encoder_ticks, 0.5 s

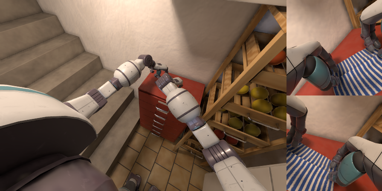R joints 46 5 -58 86 -13 -95 84, 717 91 166, 21 -4 -98, 83 -52 20, 11, tips 22 42 153, 30 74 154, 6 74 155. L joints 41 31 -27 77 63 -56 -25, 799 222 169, 10 -18 -98, -79 58 -19, 12, tips 21 -42 153, 30 -74 155, 6 -74 154. Torso joints 568. Camera 93 36 812, 55 29 -78, 47 -88 0
2570,2104,1389,3024,1898,962,3001,11,22,42,153,30,74,154,6,74,155,2520,2400,1740,2927,2769,1413,1761,12,21,-42,153,30,-74,155,6,-74,154,568

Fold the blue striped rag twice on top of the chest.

2564,2103,1377,3013,1894,971,3018,12,22,42,153,30,74,154,6,74,155,2508,2396,1742,2916,2776,1430,1744,12,21,-42,153,30,-74,155,6,-74,154,568
